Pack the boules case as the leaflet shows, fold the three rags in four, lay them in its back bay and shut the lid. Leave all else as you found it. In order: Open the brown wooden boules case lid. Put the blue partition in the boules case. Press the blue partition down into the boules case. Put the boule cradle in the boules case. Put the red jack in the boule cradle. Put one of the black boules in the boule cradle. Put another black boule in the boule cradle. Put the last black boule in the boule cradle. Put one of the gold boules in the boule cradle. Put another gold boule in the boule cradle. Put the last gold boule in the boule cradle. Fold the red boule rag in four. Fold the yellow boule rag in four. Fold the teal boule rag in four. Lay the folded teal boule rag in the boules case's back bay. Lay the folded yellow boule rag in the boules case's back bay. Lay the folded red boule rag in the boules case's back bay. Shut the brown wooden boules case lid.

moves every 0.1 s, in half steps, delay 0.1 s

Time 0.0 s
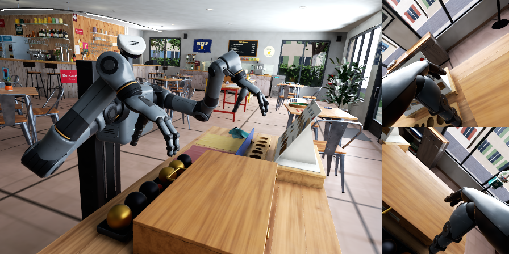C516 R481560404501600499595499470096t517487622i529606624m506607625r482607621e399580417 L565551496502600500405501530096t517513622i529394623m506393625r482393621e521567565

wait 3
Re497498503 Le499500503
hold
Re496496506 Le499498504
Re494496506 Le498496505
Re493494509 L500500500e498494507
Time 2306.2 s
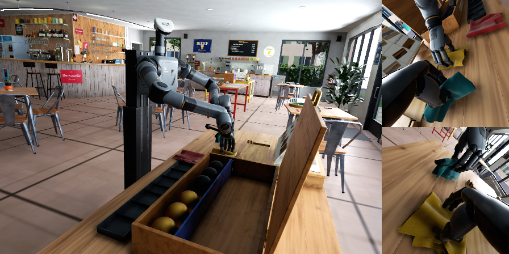C516 R557624575502600500548499588052t517516623i527583625m506587624r484585621e466544545 L561612617500600499480501598002t518460622i525442624m506442624r487447621e544545728

Rt500497500i500500499m500498500r500499500
Rt500491501i500505500m500502501r500505500
Rt500489500i501506500m500503500r499506500
Rt500489500i500505500m500504500
Rt499491499i500503500
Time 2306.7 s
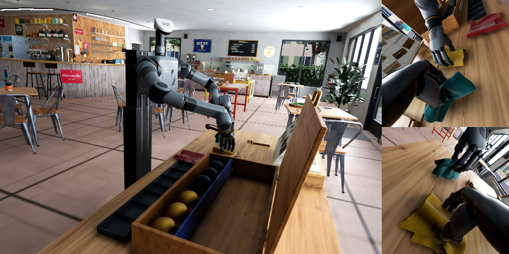C516 R557624575502600500548499588059t517510624i527586625m506585624r484586621e466544545 L561612617500600499480501598002t518460622i525442624m506442624r487447621e544545728

Ri500502500m500503501
hold
R499504498t500503500i500499500m500500501r500495500
Rt501511500i500495500m500498500r501494500
Rt501517500i499492500m500496500
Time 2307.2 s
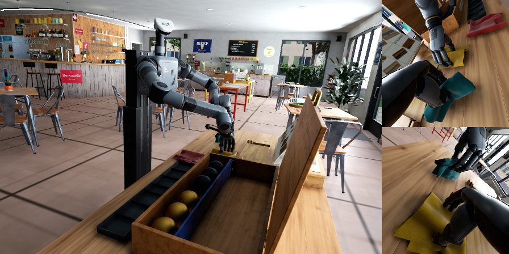C516 R557624574502600501548499588065t517505623i527587625m506587624r484585621e466544545 L561612617500600499480501598002t518460622i525442624m506442624r487447621e544545728

Rt501518499i499490500m500494500r500496500
Rt501515499i499491500m500493500r500496500
Ri499492499m500493500r501494500
Rt500505499i500494499m500493499r501493500
Rt500501500m500494500r501493500
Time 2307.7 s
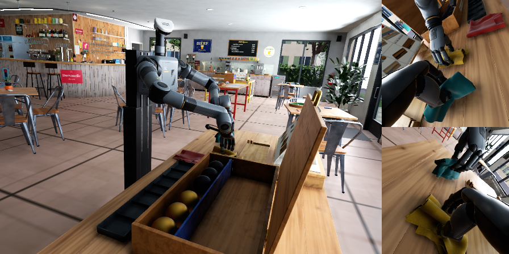C516 R557624574502600501548499588034t518526622i526574624m506578624r485577621e466544545 L561612617500600499480501598002t518460622i525442624m506442624r487447621e544545728

Ri500498500m500497500
Rt499496501i500501501m500500501r500500499
Rt499495501i500502501r500501500
Rt500501500i500499500m500499500r500498500
Rt500507499i500496499m500498500r500496500
Rt500506499
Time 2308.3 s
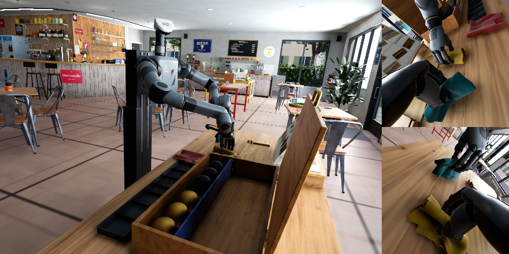C516 R557624574502600501548499588030t517526623i526572624m506574624r485570621e466544545 L561612617500600499480501598002t518460622i525442624m506442624r487447621e544545728

Rt500503500i500498500
Rt500499501r500499500
Rt500498501r500499500
Rt500502500i500498500m500498500r500498500
Rt501508498i500495499m500496500
Rt501511497i499493499m500495500
Rt501510498i499493499r500498500
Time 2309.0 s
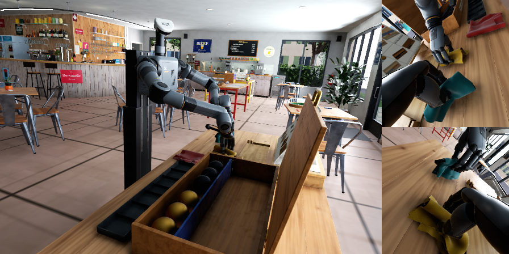C516 R557624574502600500548499588017t518535621i525566624m506569624r486567621e466544545 L561612617500600499480501598002t518460622i525442624m506442624r487447621e544545728

Rt500507498i500495499m500496499r500498500
Rt500505499i500496499m500497500r500497500
Rt500504499i500496499m500497500r500497500
hold
Rt500504499i500496499m500497500r500498500
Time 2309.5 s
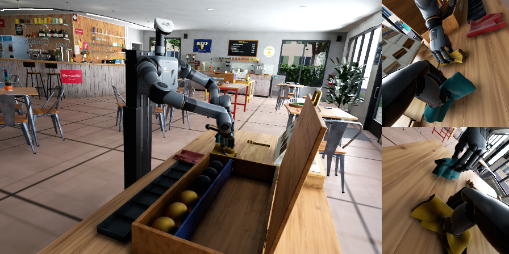C516 R557625574502600501548499588006t518540620i525562623m506564623r486562621e466544545 L561612617500600499480501598002t518460622i525442624m506442624r487447621e544545728

Rt501505499i500496500r500498500
Ri500495500
Ri500495499m500498500r500498500
Rt501506498i500494498m500497499r500498500
Rt501507498r500498500
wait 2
Rm500497500
Rr500499500
R498500501
R498498501t501508497i500494498 L502496499500502500500
R500492500r500499500 L502492499
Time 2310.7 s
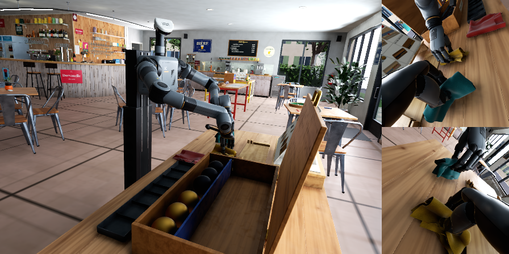C516 R557624575501600500548499588004t518540621i525560623m506561624r486559621e466544545 L561612617500600499481501598002t518460622i525442624m506442624r487447621e544545728

R500484500 L504490499500504500500
R500478500i500494499 L504488501500504500500
R500474500e497482492 L504488501500504500500
R499474498e497480492 L504488501500504500500
R499476498m500497499r500499500 L504486501500504500500
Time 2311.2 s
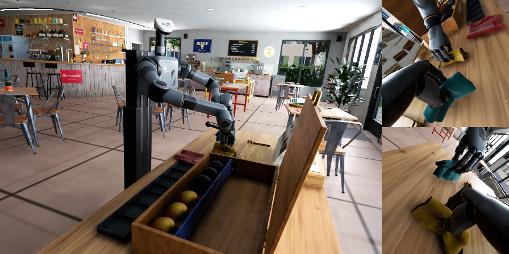C516 R557619574502600500548499588003t518540621i525559624m506561624r486558621e465540543 L562609617500600499484501599002t518460622i525442624m506442624r487447621e545542728

R500478500 L504486501500504500500
R500476500t501509497 L504486501500506500500
R497474499 L504486501500506500500
R497472499 L504482501500506500500
R497468497500498500500i499494498r500499500 L504476501500510500500
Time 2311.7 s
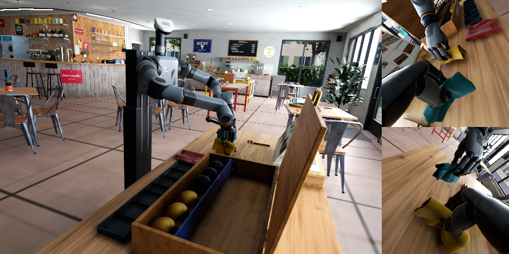C516 R556613574501600500548499588003t518540621i525560624m506561623r486558621e464537542 L563605617500600499489501599002t518460622i525442624m506442624r487447621e546539728

R494462494 L506472500500516500500
R493460492500498500500 L506470498500518500500
R494458494 L506470500500520500500
R493458492500498500500 L508468499500520500500
R490460491500496500500 L509470501500518500500
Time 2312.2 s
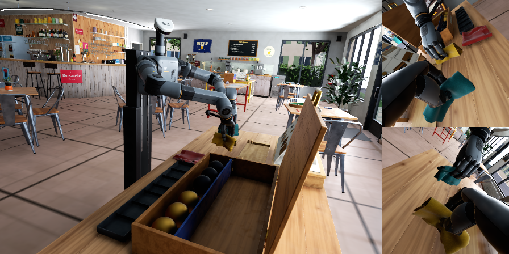C516 R555603572502600500547499589003t518540621i525560624m506561623r487557621e461533539 L565598617500600499504501600002t518460622i525442624m506442624r487447621e548533727

R490458491 L509470501500518500500
R488454491501498502500e490472491 L507472502501520502500
R488456491501498502500 L508474499501520502500
R490460491500498500500 L508474499502518499500
R490464491500498500500 L508476499502516499500
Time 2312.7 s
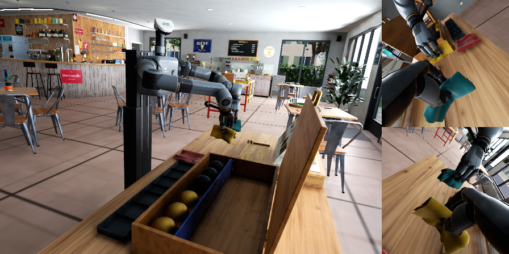C516 R552591570502600500544499590003t518540621i525560624m506561623r487557621e457526537 L567590617500600499522501598002t518460622i525442624m506442624r487447621e550530724

R493468492 L506478500500514500500
R496474495500498500500 L504484501500510500500
R497482497 L500490500500508500500
R497490499 L500494500
R500496500
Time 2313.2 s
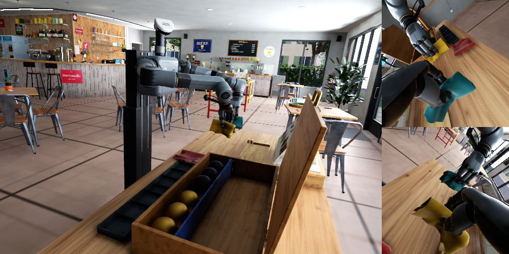C516 R550584568502600500543499590003t518540621i525560624m506561623r487557621e456524537 L568586617500600499532501595002t518460622i525442624m506442624r487447621e550529723

hold
hold
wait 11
B500500496
B500500489
B500500480
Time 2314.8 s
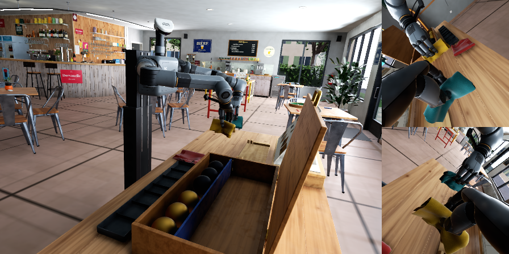C516 R550584568502600500544499590003t518540621i525560624m506561623r487557621e454524536 L568586617500600499532501595002t518460622i525442624m506442624r487447621e551529722

B500500472
R497500497 L497500497 B500500465
L497500497500502500500 B500500458
B500500452
B500500446
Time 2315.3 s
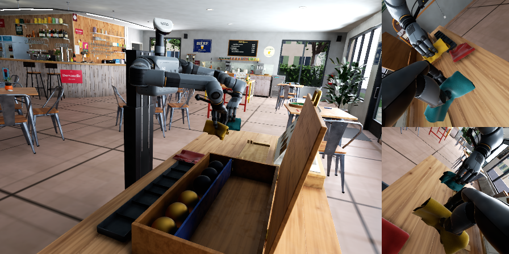C516 R537584555502600500554499584003t517540622i525560624m506561623r487557621e436524536 L561586601500600499544501590002t518460622i525442624m506442624r487447621e557529706

R497498499 B500500441
B500500435
L499498498 B500500431
B500500426
B500500423
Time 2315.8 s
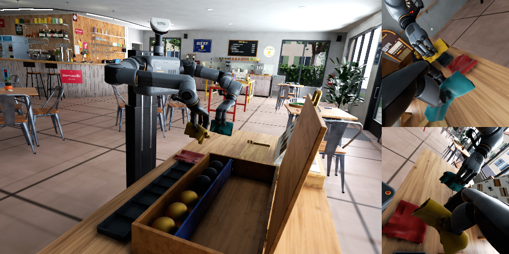C516 R508584535502600500572499569003t517540621i525560624m506561623r487557621e405524540 L542586574499600499564501577002t518460622i525442624m506442624r487447621e563529676

R498500501 L498500501 B500500419
B500500417
B500500415
B500500414
B500500414
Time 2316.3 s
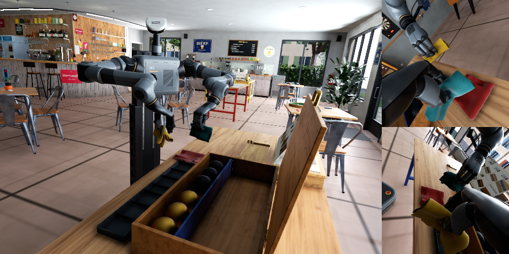C516 R466584520501600499590499544003t517540621i525560624m506561623r487557621e368524556 L510586548499600499584501554002t518460622i525442624m506442624r487447621e560529637

B500500414
B500500415
B500500416
B500500419
B500500423
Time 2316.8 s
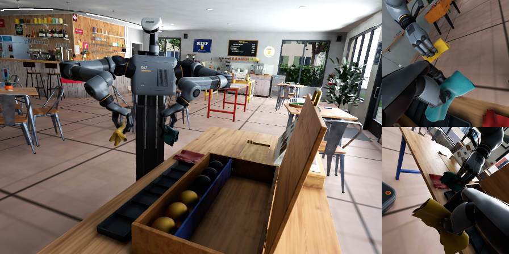C516 R419584519501600499599499514003t517540621i525560624m506561623r487557621e338524583 L470586531499600500597501525002t518460622i525442624m506442624r487447621e546529602

B500500427
B500500432
B500500437
B500500443
R502500499 L503498501 B500500448
